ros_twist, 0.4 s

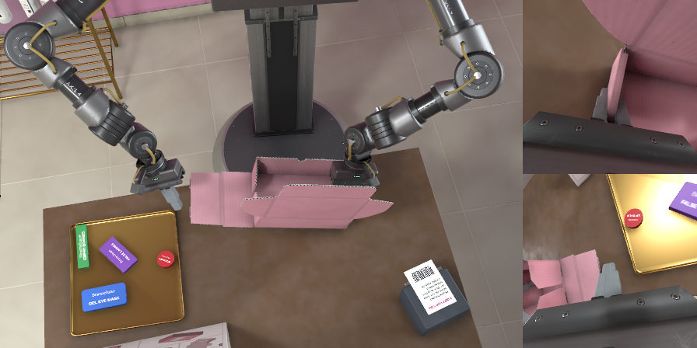R 512 -302 910, 42 31 -86, 1 -94 -34, 0. L 505 125 833, 42 -20 -88, 0 -98 22, 9. Base. Camera 1203 -71 2391, -46 -1 -89, 6 100 -4

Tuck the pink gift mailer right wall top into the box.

right_twist: {linear: {x: -0.003, y: 0.079, z: -0.058}, angular: {x: 0.00, y: 0.00, z: 0.00}}
right_gripper: {position: 0.000}
left_twist: {linear: {x: 0.001, y: -0.002, z: 0.002}, angular: {x: 0.03, y: 0.00, z: 0.00}}
left_gripper: {position: 0.000}
cmd_vel: {linear: {x: 0.000, y: 0.000}, angular: {z: 0.000}}
